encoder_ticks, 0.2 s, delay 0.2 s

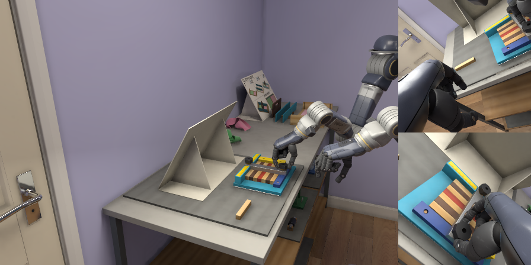R joints -28 29 -18 88 -21 -93 51, 483 41 79, 0 0 -100, 99 -17 0, 13, tips 14 27 124, 17 67 125, 6 44 64, -10 41 57, -21 40 52. L joints 15 -4 14 136 27 -91 -26, 373 258 146, 17 -2 -99, -98 14 -17, 26, tips 15 -19 124, 15 -75 125, 7 -44 74, -10 -40 66, -22 -39 59. Torso joints 632. Base. Camera 617 1178 596, 15 -94 -32, -99 -15 -4
1727,2376,1840,3048,1807,991,2624,13,14,27,124,17,67,125,6,44,64,-10,41,57,-21,40,52,2219,2008,2205,3593,2350,1008,1755,26,15,-19,124,15,-75,125,7,-44,74,-10,-40,66,-22,-39,59,632,0,0,2048

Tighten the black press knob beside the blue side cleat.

1636,2472,1877,2899,1713,837,2917,0,21,53,115,19,44,117,6,45,63,-11,42,56,-22,42,51,2219,2008,2204,3593,2350,1008,1756,26,15,-19,124,15,-76,125,7,-44,74,-10,-40,66,-21,-39,59,632,0,0,2048
